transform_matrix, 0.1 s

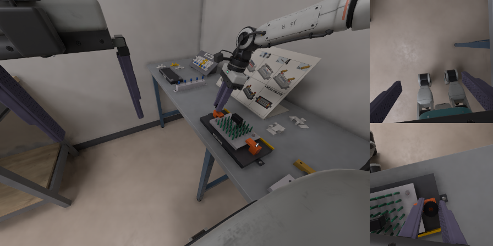R 495 -372 80, 8 19 -98, 93 -38 1, 31. L 371 31 249, 0 0 -100, 0 -100 0, 128. Base. Head -26 43. Camera 144 -36 405, 66 -32 -68, -44 -90 0
right matrix: 0.368 0.926 0.085 0.495 0.907 -0.378 0.188 -0.372 0.206 0.007 -0.978 0.080; gripper: 0.031
left matrix: 1.000 0.004 0.000 0.371 0.004 -1.000 -0.003 0.031 0.000 0.003 -1.000 0.249; gripper: 0.128
base: 0.000 0.000 0.000
head: -0.450 0.749

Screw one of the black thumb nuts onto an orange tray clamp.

right matrix: 0.507 0.855 0.106 0.495 0.837 -0.518 0.177 -0.373 0.206 -0.001 -0.978 0.077; gripper: 0.000
head: -0.448 0.749
